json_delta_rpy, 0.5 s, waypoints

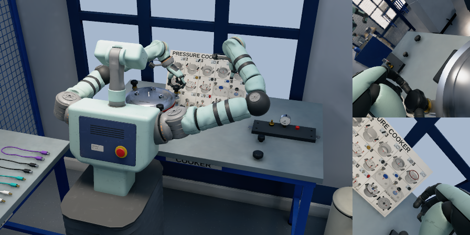R 473 -378 1141, 0 0 -100, 100 -5 0, 28, tips 13 11 90, 13 67 91, 5 36 62. L 510 -109 1031, 0 0 -100, 17 99 0, 19, tips 16 -17 92, 14 -59 92, 6 -37 53. Base. Camera -1154 -606 1924, 82 25 -52, 28 -96 -1

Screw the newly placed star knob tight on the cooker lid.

{"right": {"position": {"x": -0.4, "y": 0.4, "z": 0.1}, "thumb": {"thumb_x": 0.1, "thumb_y": 0.0, "thumb_z": 0.0}, "index": {"index_x": 0.0, "index_y": -0.2, "index_z": 0.0}, "middle": {"middle_x": 0.0, "middle_y": 0.0, "middle_z": 0.1}}, "left": {"position": {"x": -1.2, "y": -0.5, "z": -0.8}, "rotation": {"roll": -0.1, "pitch": -0.2, "yaw": -10.6}, "grip": 0.06, "thumb": {"thumb_x": 0.2, "thumb_y": -23.1, "thumb_z": -10.9}, "index": {"index_x": 4.1, "index_y": 23.6, "index_z": -13.8}, "middle": {"middle_x": 0.0, "middle_y": 0.0, "middle_z": -0.2}}, "base": {"forward": 0.2, "left": 0.4, "turn_left": 0.0}}
